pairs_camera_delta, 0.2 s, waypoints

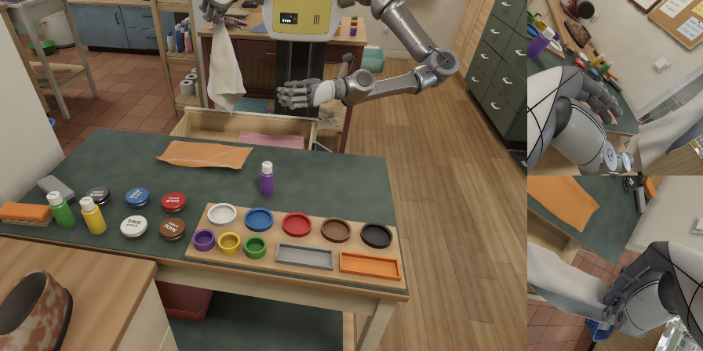R -123 -433 914, -32 6 94, -61 75 -25, 0, tips 18 45 133, 24 61 135, 6 61 135, -11 57 131. L 66 -266 1026, -92 -18 35, 39 -58 72, 47, tips 13 -19 134, 25 -83 135, 6 -83 136, -11 -83 132. Base. Camera 1376, 0 -78 -63

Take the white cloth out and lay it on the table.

R: position x=+2 y=+0 z=-2 rotation rx=+0.1 ry=+5.3 rz=+4.3 grip=-1 thumb thumb_x=+0 thumb_y=+6 thumb_z=-2 index index_x=+0 index_y=-4 index_z=-1 middle middle_x=+0 middle_y=-2 middle_z=-1 | L: position x=-2 y=-1 z=+3 rotation rx=+0.0 ry=-0.9 rz=+0.0 thumb thumb_x=+0 thumb_y=+0 thumb_z=+0 index index_x=+0 index_y=+0 index_z=+0 middle middle_x=+0 middle_y=+0 middle_z=+0 ring ring_x=+0 ring_y=+0 ring_z=+0 | base forward=+0 left=+0 turn_left=+0.0
